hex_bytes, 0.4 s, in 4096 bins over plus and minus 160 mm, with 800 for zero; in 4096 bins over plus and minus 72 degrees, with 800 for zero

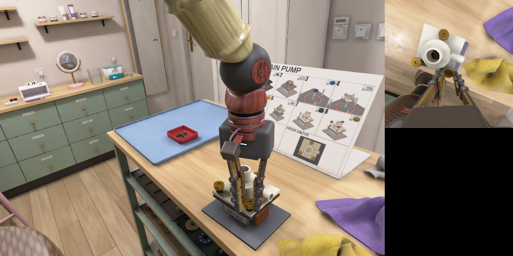R 79 368 409, 1 100 0, 89 -1 -45, 22. Camera 466, -4 42 91, 99 11 0

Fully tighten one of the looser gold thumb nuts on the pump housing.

7F88097FF8017FF796C20
